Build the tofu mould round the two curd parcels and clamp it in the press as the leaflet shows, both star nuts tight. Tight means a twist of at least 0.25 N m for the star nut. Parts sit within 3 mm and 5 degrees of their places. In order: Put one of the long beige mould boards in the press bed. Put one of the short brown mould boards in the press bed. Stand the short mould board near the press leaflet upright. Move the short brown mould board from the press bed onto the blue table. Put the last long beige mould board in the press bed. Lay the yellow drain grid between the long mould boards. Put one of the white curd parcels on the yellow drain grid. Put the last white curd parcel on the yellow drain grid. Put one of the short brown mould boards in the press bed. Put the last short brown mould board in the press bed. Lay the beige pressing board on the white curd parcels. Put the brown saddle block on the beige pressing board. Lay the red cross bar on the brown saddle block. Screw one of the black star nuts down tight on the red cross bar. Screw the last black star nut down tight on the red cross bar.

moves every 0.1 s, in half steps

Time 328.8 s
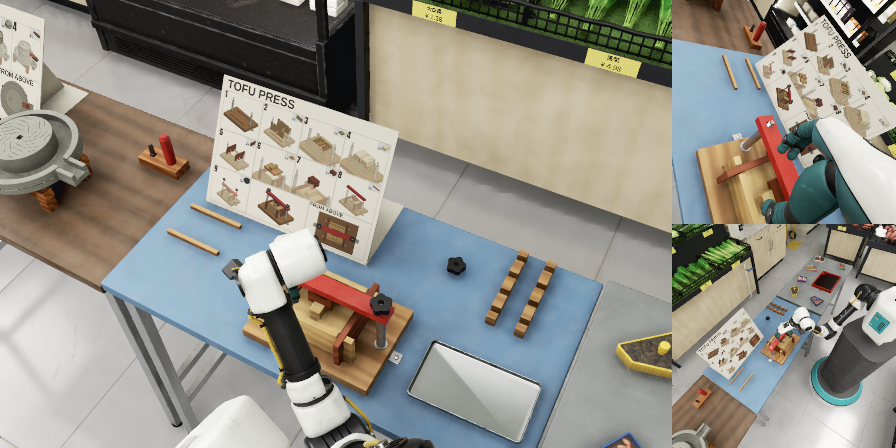C550 R470757438500600500482500598056t514511624i524582625m506582625r490540566l478539559e492765361

hold
R514502507500504500500
R533504516500510500500
R561508531500516500500
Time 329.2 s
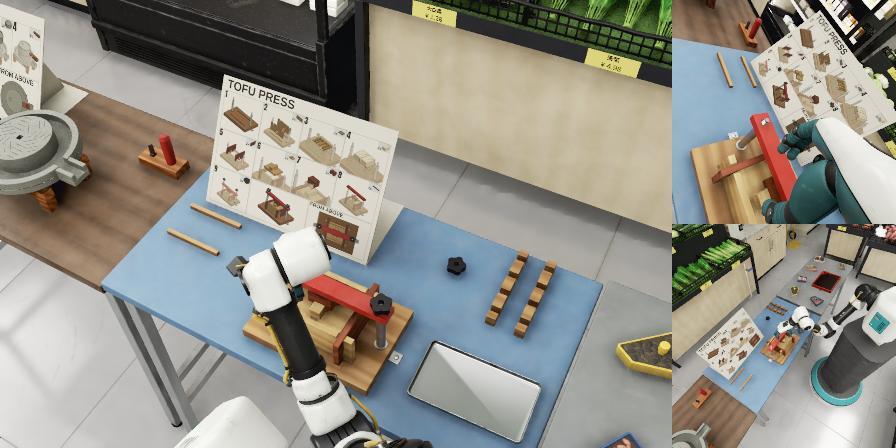C550 R474757439500600500485500599056t514511624i524582625m506582625r490540566l478539559e496765362

R582514542500522500500
R596520547500526500500
R602522549502526500500
R604524551502526500500
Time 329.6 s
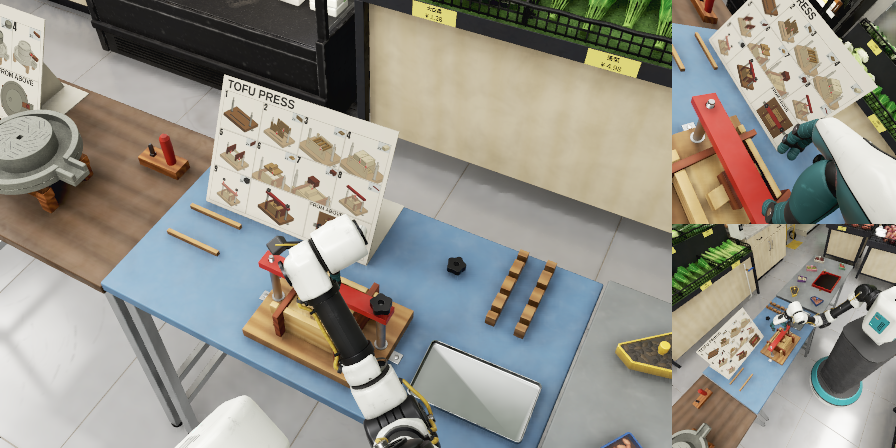C550 R493761449499600499502501600056t514511624i524582625m506582625r490540566l478539559e519763368

R606524551500528500500
R606526551500528500500
R604528551502526498500
R602534551502526498500
